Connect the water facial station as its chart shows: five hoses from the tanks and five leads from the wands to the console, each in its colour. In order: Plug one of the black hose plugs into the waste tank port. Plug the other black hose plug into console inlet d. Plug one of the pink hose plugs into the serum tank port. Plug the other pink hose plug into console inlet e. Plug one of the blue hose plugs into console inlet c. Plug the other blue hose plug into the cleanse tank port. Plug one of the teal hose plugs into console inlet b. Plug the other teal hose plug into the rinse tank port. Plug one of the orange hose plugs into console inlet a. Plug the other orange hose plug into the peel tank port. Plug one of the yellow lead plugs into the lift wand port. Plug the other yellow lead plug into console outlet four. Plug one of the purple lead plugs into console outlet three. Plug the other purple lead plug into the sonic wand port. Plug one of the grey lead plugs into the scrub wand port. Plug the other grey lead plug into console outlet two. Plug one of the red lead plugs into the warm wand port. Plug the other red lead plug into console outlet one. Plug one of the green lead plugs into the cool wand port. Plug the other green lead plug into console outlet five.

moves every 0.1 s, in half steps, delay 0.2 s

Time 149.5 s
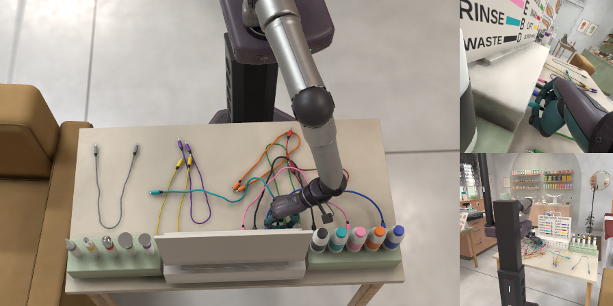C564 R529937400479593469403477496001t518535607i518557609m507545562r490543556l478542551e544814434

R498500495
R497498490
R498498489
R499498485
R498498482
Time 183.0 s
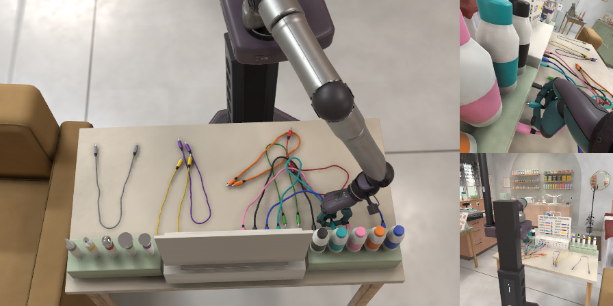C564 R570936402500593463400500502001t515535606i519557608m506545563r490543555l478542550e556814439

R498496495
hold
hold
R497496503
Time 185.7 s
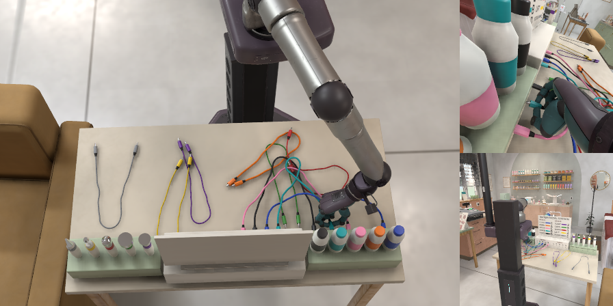C564 R569937402501593463400500499001t515535606i519556608m506545563r490543555l478542550e556814438

hold
hold
hold
R496502501503504499500
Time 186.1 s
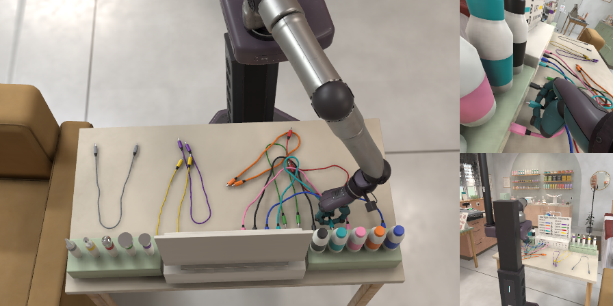C564 R569937404501593463400500499001t515535606i519556608m506545563r490543555l478542550e556813438

R494506498503508499500
R496506494503508499500
R498504493
R498500493
R499498491
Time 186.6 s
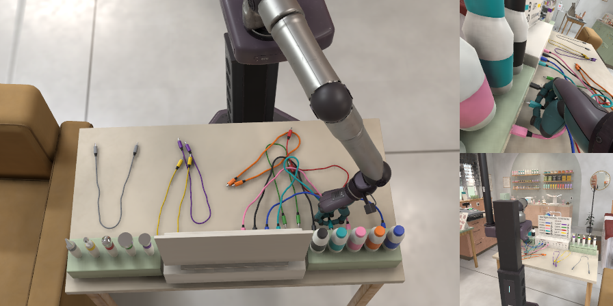C564 R569938403500593464400501502001t515535606i519556608m506545563r490543555l478542550e555815438

R501496492
R500494494
Rt505519488i504481487
R499494496t505520488i504480487
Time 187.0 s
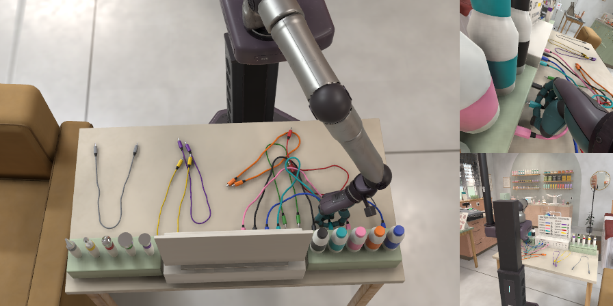C564 R569938402500593464400501503001t515535606i519557608m506545563r490543555l478542550e555815438

Rt505521487i504479486
hold
hold
R500496494
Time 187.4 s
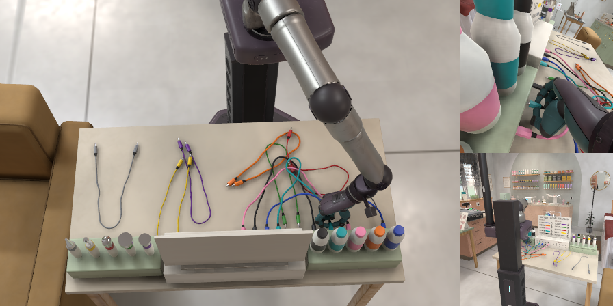C564 R569938402500593464400501503001t515535606i519556608m506545563r490543555l478542550e555815438

R501496490
R503496486
R502496484
R502496484
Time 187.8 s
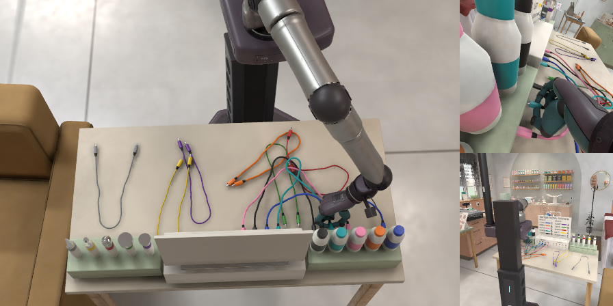C564 R569938401499593464400501503001t515535606i519557608m506545563r490543555l478542550e555815438

R502496482
R504494478
R503494480
R502494482
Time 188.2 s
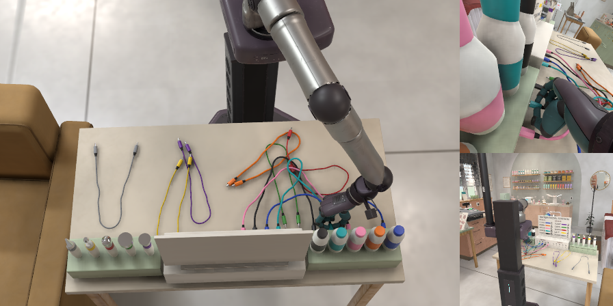C564 R569938400499593464400501503000t515535606i519557608m506545563r490543555l478542550e555816438

R502496484
R500496489
R499496496
R500498500
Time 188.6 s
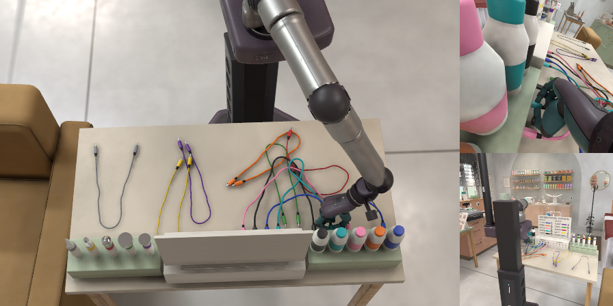C564 R569937399499593464400501504000t514535606i519557608m506545563r490543555l478542550e555816438

R499498504
R499498504
R499498504500500500500
hold
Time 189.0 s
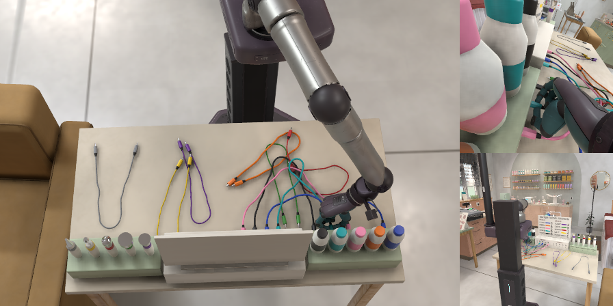C564 R569937400500593464400501503000t515535606i519557608m506545563r490543555l478542550e555816438

hold
Rt503517491i503483490
Rt501506497i501494497
Rt500499500i500501500
Rt500497501i500503500
